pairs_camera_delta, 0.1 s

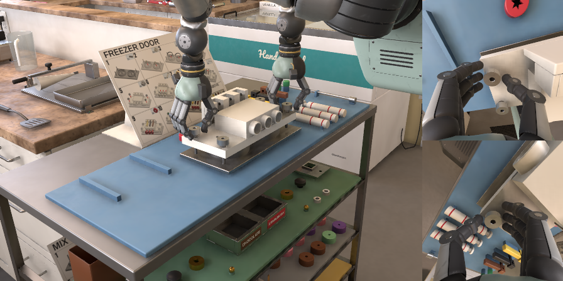R 220 -103 1337, 3 91 41, -100 5 -4, 35, tips 0 -27 145, 23 25 146, 0 26 147, -23 25 147. L -41 -30 1198, 2 91 41, 87 -22 45, 35, tips 0 27 145, 23 -25 146, 0 -26 147, -23 -25 146. Base. Camera 566, -4 -91 -42

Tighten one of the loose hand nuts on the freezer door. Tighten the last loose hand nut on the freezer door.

R: position x=+0 y=+0 z=+0 rotation rx=-0.8 ry=-26.7 rz=-12.7 grip=-1 thumb thumb_x=+0 thumb_y=+0 thumb_z=+0 index index_x=+0 index_y=+0 index_z=+0 middle middle_x=+0 middle_y=+0 middle_z=+0 ring ring_x=+0 ring_y=+0 ring_z=+0 | L: position x=-1 y=+1 z=+0 rotation rx=-0.8 ry=-26.5 rz=-12.6 grip=+1 thumb thumb_x=+0 thumb_y=+0 thumb_z=+0 index index_x=+0 index_y=+0 index_z=+0 middle middle_x=+0 middle_y=+0 middle_z=+0 ring ring_x=+0 ring_y=+0 ring_z=+0 | base forward=+0 left=+0 turn_left=+0.0
